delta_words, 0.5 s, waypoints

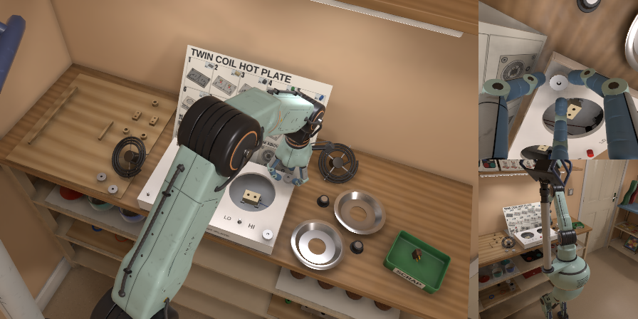R 180 944 657, 0 100 1, -42 1 -91, 37, tips 0 -27 146, 24 9 146, -21 17 146. Base. Camera 1030, 4 80 60, 100 -5 0

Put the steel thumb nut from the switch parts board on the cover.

R left 108 up 31 away 5 ccw 37 open 6t500498500i502505501m495498501 B500499500
